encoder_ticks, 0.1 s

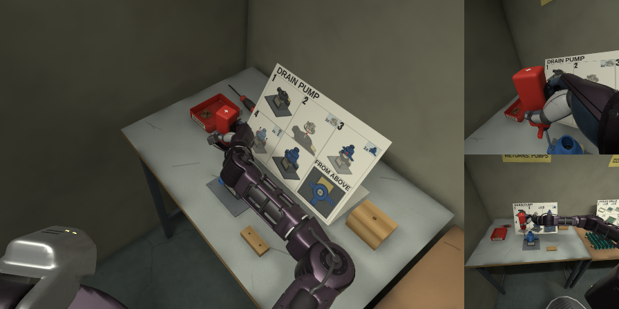R joints 79 14 -81 90 21 -50 124, 609 156 234, 29 79 -55, 96 -23 17, 37, tips 22 16 106, 18 66 106, 4 65 107, -11 66 103, -23 84 88. Torso joints 679. Base. Camera 85 -197 891, 54 35 -77, 54 -84 0
2945,2209,1121,3075,2285,1483,3461,37,22,16,106,18,66,106,4,65,107,-11,66,103,-23,84,88,679,0,0,2048

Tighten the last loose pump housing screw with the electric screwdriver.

2941,2204,1120,3069,2280,1469,3466,22,18,36,102,17,57,105,4,55,104,-11,66,103,-23,84,88,678,0,0,2048
